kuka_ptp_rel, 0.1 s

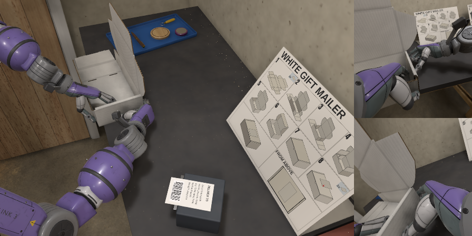R joints 40 15 -31 81 72 -33 20, 531 50 860, -5 90 -43, 100 5 -1, 61, tips 12 -5 124, 16 99 125, 6 44 74, -10 40 66. L joints 78 56 -96 119 18 -37 92, 421 85 846, -5 -42 -91, -99 16 -2, 70, tips 22 -36 118, 15 -118 117, 4 -125 121, -12 -117 118. Torso joints 469. Base. Camera 242 -648 1615, 38 56 -74, 82 -57 0

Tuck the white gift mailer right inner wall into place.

R: PTP_REL {A1 0.52, A2 0.16, A3 -0.13, A4 -0.20, A5 0.25, A6 -1.02, A7 0.17}
R: GRIP(45.5)
R: SET_thumb({thumb_x 0.9, thumb_y 0.2, thumb_z 0.3})
L: PTP_REL {A1 0.32, A2 0.70, A3 -0.07, A4 0.35, A5 0.48, A6 0.30, A7 -0.41}
L: GRIP(55.0)
